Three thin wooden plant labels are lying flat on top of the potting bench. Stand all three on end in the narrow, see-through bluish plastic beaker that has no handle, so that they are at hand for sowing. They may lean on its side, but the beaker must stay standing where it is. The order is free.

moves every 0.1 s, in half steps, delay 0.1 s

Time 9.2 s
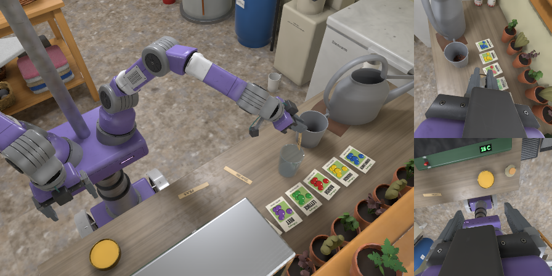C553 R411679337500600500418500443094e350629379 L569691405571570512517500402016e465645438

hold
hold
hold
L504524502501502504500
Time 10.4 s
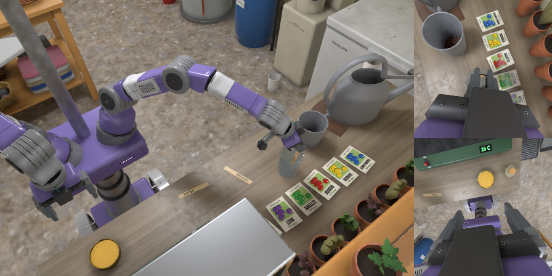C553 R411679337500600500418500443094e350629379 L575721406554584509517500401016e477660435

L504520502500500503514
L503508500498500501510
L500502500500500500500
L500500500
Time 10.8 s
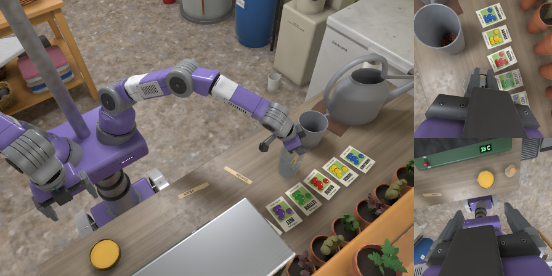C553 R411679337500600500418500443094e350629379 L576725406552585508516500401017e479664435

hold
hold
hold
hold
L492486499499498506500
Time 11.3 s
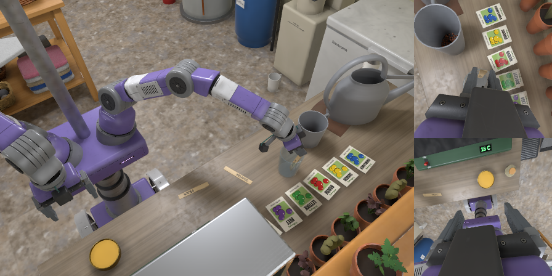C553 R411679337500600500418500443094e350629379 L576725406552585509516500401026e479664434

L480474497499494508517
L449474494498492511500
L419482489498492514500
L402496486497492517500
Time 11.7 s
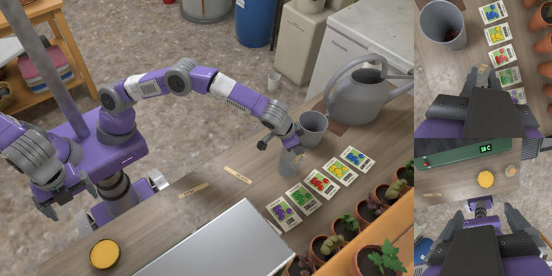C553 R412679337500600500418500443094e350629379 L570721405547588509520500402035e477661435

L401510484497492517500
L402520486497492517500e469460519
L402524486495490518500
L404528485494490516500
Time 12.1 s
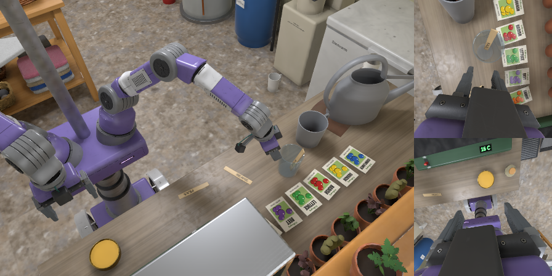C553 R411679337500600500418500443094e350629379 L549722402536593510526500403043e469649438

L404530485494492516500
L405534486495492518500
L408536487497492517500
L409538486496492515500
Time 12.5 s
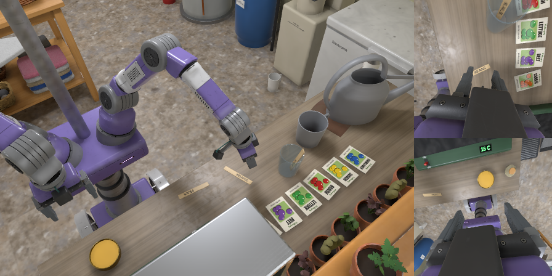C553 R411679337500600500418500443094e350629379 L528729398524597508532500405043e464643441

L408540484494492516500
L411542484494490516500
L414546485494490516500
L423550488493492515500
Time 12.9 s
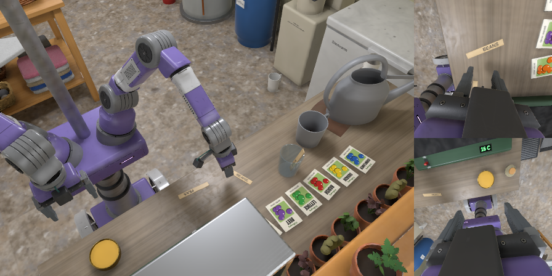C553 R411679337500600500418500443094e350629379 L508738395512599505538500408043e460641441

L436550489493492515500
L458542493494494512500
L480528497496496508500
L494514499498498504500
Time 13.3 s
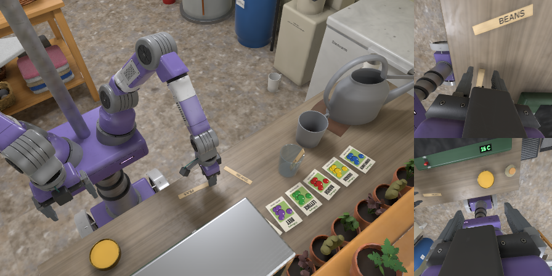C553 R411679337500600500418500443094e350629379 L494748392502600501544500410043e461641439

hold
hold
hold
L500510500
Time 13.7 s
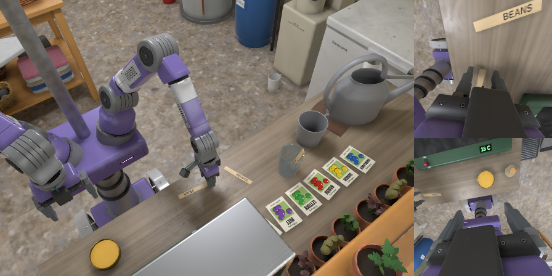C553 R411679337500600500418500443094e350629379 L493750392500600500545500410043e462642439

L500520500
L503526500
L503524500501500502460
L500516500500500500460
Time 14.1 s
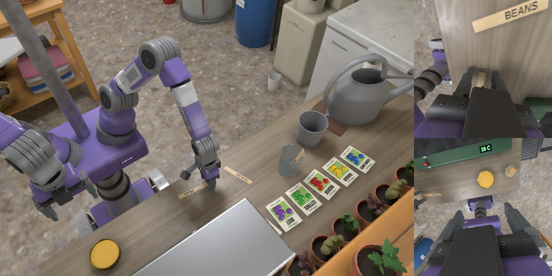C553 R411679337500600500418500443094e350629379 L494754392500600500545500410043e463644438

L500508500500500500460
L500504500
hold
L500502500500500500471
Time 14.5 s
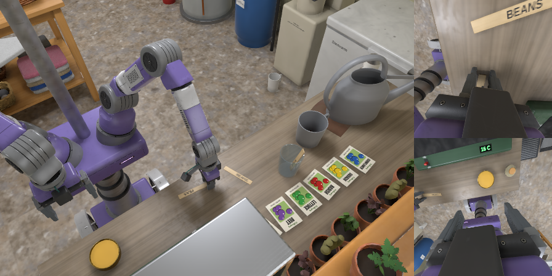C553 R411679337500600500418500443094e350629379 L494756392500600500544500410021e464645436

hold
hold
L498500501500500500500
hold
hold
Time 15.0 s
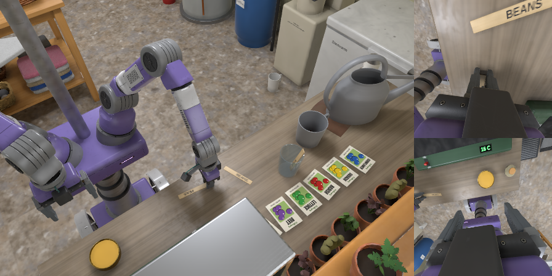C553 R411679337500600500418500443094e350629379 L494756392500600500544500410016e464645436

hold
L506488501503502493500
L511470502507504483500
L522442504512506475500
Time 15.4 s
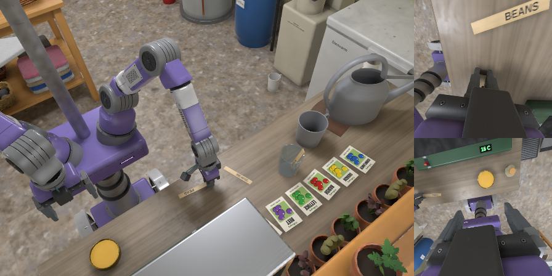C553 R412679337500600500418500443094e350629379 L495754392503600502543500410016e463644436

L535420507515506470500
L549412510516508467500e468472517
L559412510515508465500
L564412511513508466500
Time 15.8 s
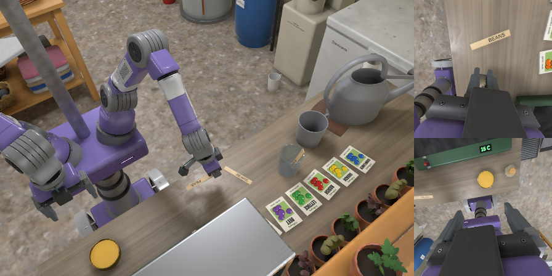C553 R411679337500600500418500443094e350629379 L503737394526596511539500408016e455638438

L566414510513508466500
L570418512514506464500
L574420512514506464500
L577422512512508465500
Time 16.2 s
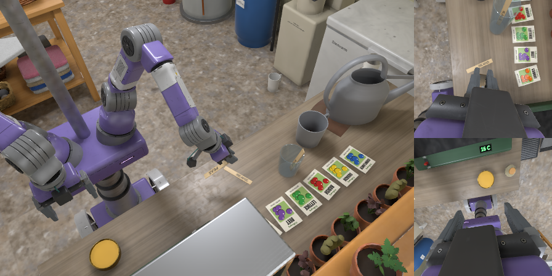C553 R411679337500600500418500443094e350629379 L518718397551584518534500406016e451634441

L580426513512508465500
L581430511509508464500
L584434512509508464500
L590438513509508464500
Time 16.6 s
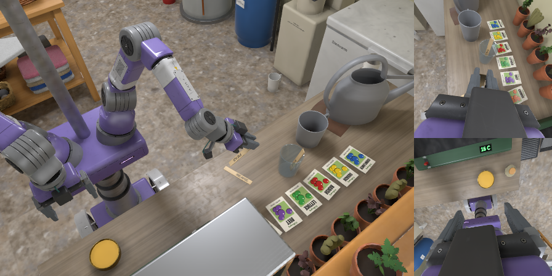C553 R411679337500600500418500443094e350629379 L535702400572566521528500404016e450634441

L594444515509508464500
L595454514508508463500
L598466512508508463500
L598480512508508463500
